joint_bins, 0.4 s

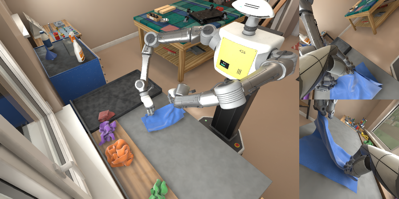R joints 63 65 -109 87 -4 26 62, 577 -259 52, 4 14 -99, 24 96 15, 0, tips 17 42 135, 26 53 135, 6 54 136, -11 52 131. L joints 95 19 -114 92 -46 15 129, 426 -178 148, 0 -2 -100, 24 97 -2, 0, tips 17 -43 136, 28 -54 136, 8 -55 136, -11 -51 131. Torso joints 792. Base. Camera 1027 448 1061, -37 -59 -72, -81 59 -7

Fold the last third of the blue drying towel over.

133 127 125 129 127 127 133 1 128 128 128 128 128 128 128 128 128 128 128 128 128 128 128 128 128 128 128 0 128 128 128 128 128 128 128 128 128 128 128 128 128 128 128 128
